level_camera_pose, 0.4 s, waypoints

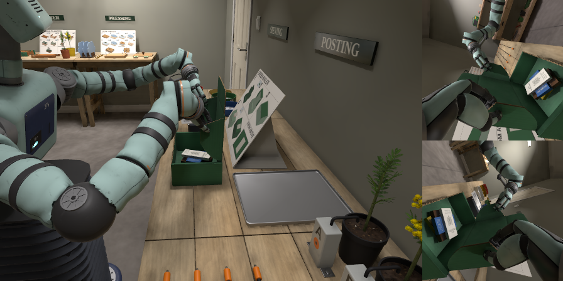R -7 304 703, 45 86 25, -2 -27 96, 1, tips 14 35 102, 17 46 103, 3 50 104. L -25 304 931, 47 86 -18, -13 27 95, 3, tips 13 -34 102, 18 -47 103, 4 -51 104. Base. Camera 1318, 0 44 90, 100 -1 0
R498576426545586525498473596001t500500500i500500500m500500500 L494576483547586482487527595003t500500500i500500500m500500500 B500500500

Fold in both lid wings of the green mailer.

R498576426545586525498473596000t502510496i500494498m500495499 L493576482548586482487527595000t500492498i499505499m500505499
